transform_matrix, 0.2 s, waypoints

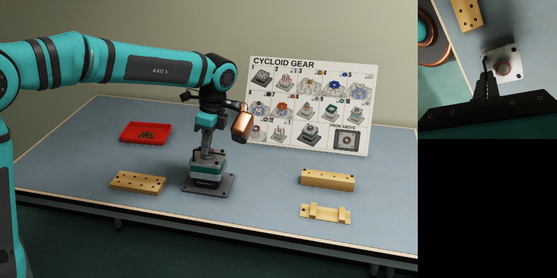R 507 -389 139, -6 13 -99, 98 -18 -8, 4. Camera -499 -557 749, 86 14 -49, 15 -99 -1
matrix: 0.186 0.981 -0.061 0.507 0.976 -0.177 0.125 -0.389 0.112 -0.082 -0.990 0.139; gripper: 0.004

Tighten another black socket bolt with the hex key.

matrix: 0.304 0.951 -0.050 0.502 0.945 -0.295 0.140 -0.387 0.118 -0.090 -0.989 0.136; gripper: 0.000
